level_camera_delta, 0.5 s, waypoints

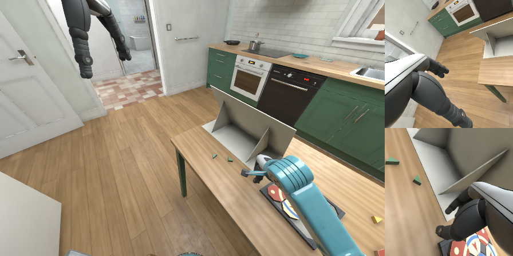R 250 477 254, 0 100 -1, 38 1 92, 17, tips 15 24 124, 15 70 126, 6 43 74. L -169 72 284, 0 100 0, -19 0 -98, 96, tips 15 12 123, 21 -106 124, 4 -106 125. Base. Camera 541, 0 67 75, 100 0 0

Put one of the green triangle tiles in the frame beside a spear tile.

R444516600501514500495t501503500i500497500m500501500 L500500500500500500500 B500500500
